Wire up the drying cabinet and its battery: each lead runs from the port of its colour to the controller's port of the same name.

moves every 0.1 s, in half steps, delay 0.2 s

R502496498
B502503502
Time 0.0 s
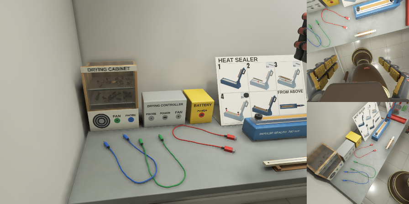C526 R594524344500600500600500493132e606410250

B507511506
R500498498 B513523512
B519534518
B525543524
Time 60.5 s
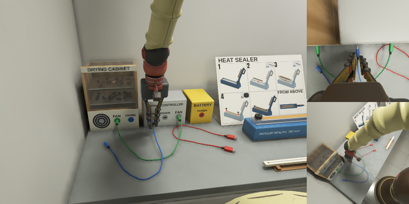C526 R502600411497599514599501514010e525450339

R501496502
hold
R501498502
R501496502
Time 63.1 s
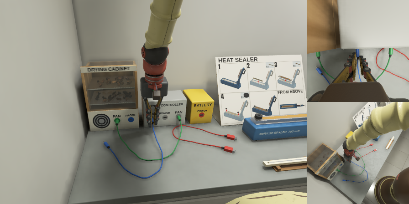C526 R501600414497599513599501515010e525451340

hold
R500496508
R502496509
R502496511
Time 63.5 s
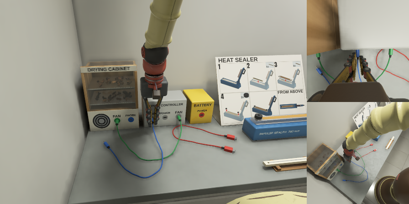C526 R501600414497599513599501515010e525451341

hold
R500498510
R499498512
R499496512
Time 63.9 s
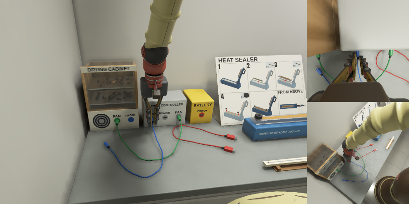C526 R501600414497599513599501515010e524452341

hold
hold
hold
hold
hold
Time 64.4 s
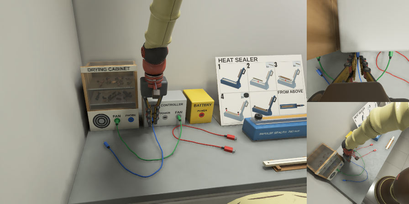C526 R501600415497599513599501514010e524452341

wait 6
R501494504
hold
R501494502
R502494500
hold
R500494498
hold
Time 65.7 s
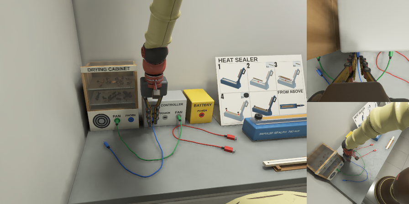C526 R501600415497599513599501515010e524452341

R501494496
hold
hold
hold
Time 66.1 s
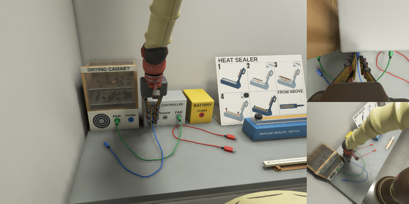C526 R501600415497599514599501514010e524451341

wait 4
R503496497500500500514
R503496497500500500512
hold
hold
hold
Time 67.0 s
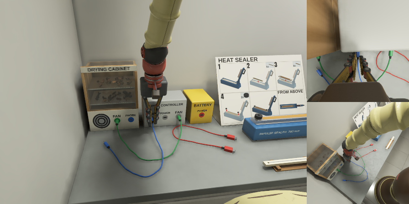C526 R501600415497599514599501514010e524451341

hold
hold
hold
hold
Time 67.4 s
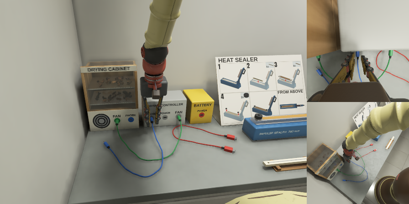C526 R501600415497599514599501514022e524451341

R502484492500498500500
R501472486
R501466480500496500500
R500470475500494500500
R494482472500490500500
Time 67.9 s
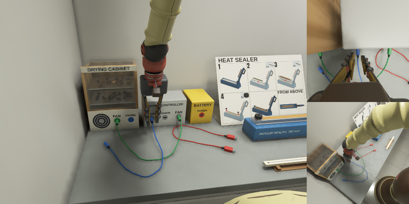C526 R501597413497599514599501515022e525449339

R486492470500486500500
R475500465498484500500
R463498467500484500500
R449496463500482500500
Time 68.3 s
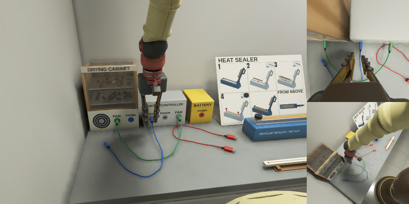C526 R499595407496599514597500523022e525445335

R442498460500480500500
R435498462500480500500
R431498463500480502500
R428498465500480502500
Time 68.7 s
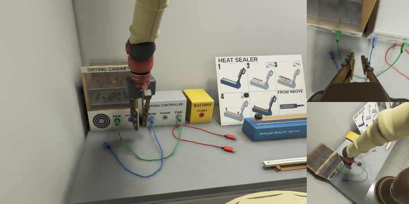C526 R488595400495599513593500536022e520444331

R430500467500482502500
R437500471500482502500
R445500473500482502500
R451510474500482502500
